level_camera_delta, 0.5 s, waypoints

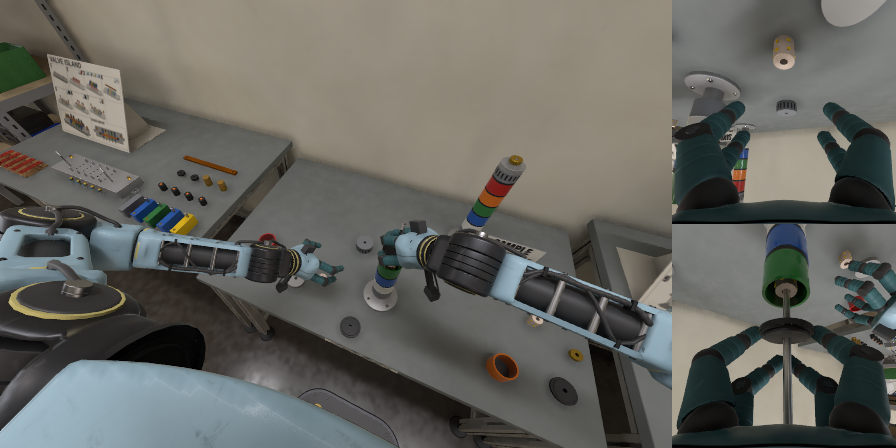R 129 451 314, -21 72 66, -95 0 -31, 49, tips 18 -30 131, 19 35 131, -19 6 130, -19 -6 130. L -32 605 356, 52 73 44, -65 0 76, 81, tips 18 48 131, 19 -48 131, -19 -48 131, -19 48 131. Base. Camera 710, 0 78 63, 100 0 0

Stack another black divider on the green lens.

R500537500500500500485t500506499i497489499m500493497r500508497 L500500500500500500499t500500500i500500500m500500499r500500499 B500500500
